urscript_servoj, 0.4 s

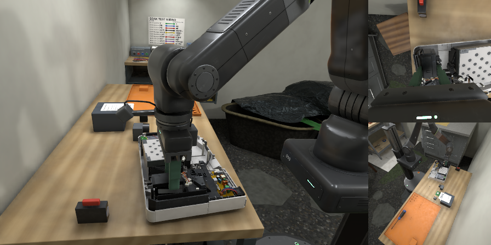R joints -24 43 84 1 53 13, 557 147 85, -1 1 -100, 18 -98 -1, 36. Torso joints 489. Camera 566 523 379, -7 -91 -41, -100 6 5
servoj([-0.4104, 0.7499, 1.4724, 0.0089, 0.9206, 0.2237])
rq_move(171)
set_torso([0.489])

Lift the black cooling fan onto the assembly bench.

servoj([-0.4143, 0.7216, 1.4627, 0.0016, 0.9589, 0.2317])
rq_move(195)
